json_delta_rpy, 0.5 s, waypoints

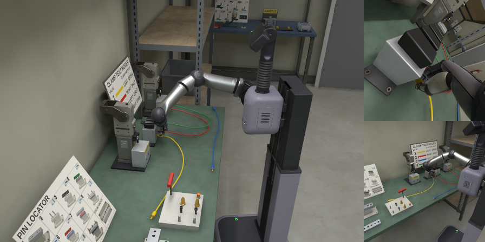R 535 -136 900, -2 0 -100, -22 -97 0, 8, tips 11 28 105, 19 49 106, 5 48 106, -8 37 47. Base. Camera 522 1526 1893, -5 -88 -48, -100 5 1

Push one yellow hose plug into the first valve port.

{"arm": {"position": {"x": 13.6, "y": 2.0, "z": 2.3}, "rotation": {"roll": 0.1, "pitch": -0.3, "yaw": 0.2}, "grip": 0.00, "thumb": {"thumb_x": 6.1, "thumb_y": 38.9, "thumb_z": -22.8}, "index": {"index_x": -2.9, "index_y": -21.2, "index_z": -10.3}, "middle": {"middle_x": -0.8, "middle_y": -19.0, "middle_z": -11.9}, "ring": {"ring_x": 0.0, "ring_y": 0.1, "ring_z": 0.0}}}
